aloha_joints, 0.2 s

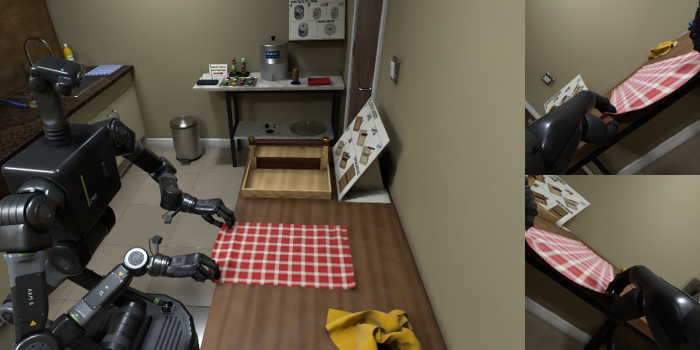R joints 12 38 -46 129 -32 -58 65, 445 -129 3, 62 7 -78, 78 8 62, 1, tips 17 45 119, 24 60 124, 6 62 123, -10 41 60, -21 40 55. L joints 19 36 -55 128 -33 -65 68, 446 103 2, 61 -6 -79, -78 8 -62, 2, tips 16 -46 120, 24 -62 124, 6 -64 124, -10 -41 58, -22 -41 53. Torso joints 247. Base. Camera 705 -853 833, -11 84 -54, 99 10 -4
[0.326, 0.634, -0.956, 2.234, -0.584, -1.129, 1.181, 0.02, 0.016, -0.046, 0.120, 0.024, -0.062, 0.124, 0.006, -0.064, 0.124, -0.010, -0.041, 0.058, -0.022, -0.041, 0.053, 0.203, 0.669, -0.804, 2.260, -0.558, -1.018, 1.135, 0.01, 0.017, 0.045, 0.119, 0.024, 0.060, 0.124, 0.006, 0.062, 0.123, -0.010, 0.041, 0.060, -0.021, 0.040, 0.055, 0.247, 0.000, 0.000, 0.000]

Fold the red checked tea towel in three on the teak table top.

[0.278, 0.633, -0.962, 2.212, -0.719, -1.076, 1.250, 0.00, 0.016, -0.049, 0.119, 0.023, -0.058, 0.123, 0.006, -0.061, 0.123, -0.010, -0.042, 0.056, -0.022, -0.042, 0.051, 0.150, 0.662, -0.798, 2.236, -0.691, -0.955, 1.199, 0.00, 0.017, 0.047, 0.119, 0.023, 0.054, 0.122, 0.006, 0.058, 0.122, -0.010, 0.042, 0.058, -0.021, 0.040, 0.053, 0.247, 0.000, 0.000, 0.000]
